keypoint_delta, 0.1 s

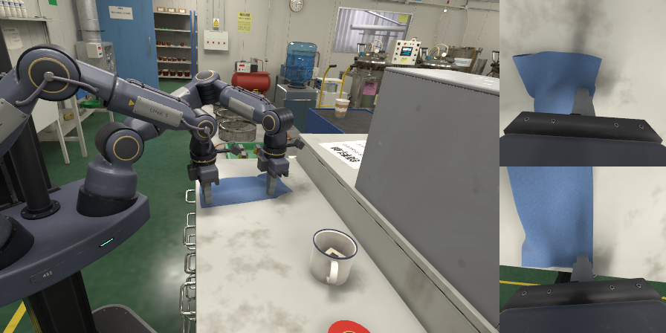R -93 440 684, 7 100 3, 37 0 -93, 0. L 91 440 752, 0 100 0, 37 0 -93, 0. Camera 456, 3 43 90, 100 -6 0

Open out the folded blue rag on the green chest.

R500495501499500499499500499 L501494500
